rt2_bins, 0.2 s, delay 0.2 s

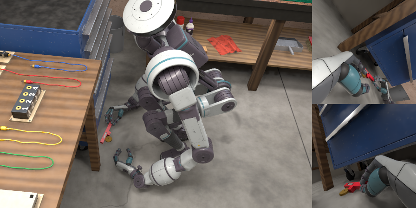R 418 -254 41, 47 79 -40, 83 -24 50, 4, tips 19 42 153, 29 56 150, 5 76 155. L 372 37 82, -17 -99 -1, -97 16 17, 34, tips 21 -31 153, 30 -85 155, 6 -85 155. Base. Camera 525 1192 1734, -20 -67 -72, -98 21 7

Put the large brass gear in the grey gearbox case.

0 128 128 128 128 128 128 255 129 129 127 128 128 128 128 128 128 128 128 128 128 128 128 183 128 128 128 128 128 128 128 128 128 119 133 128
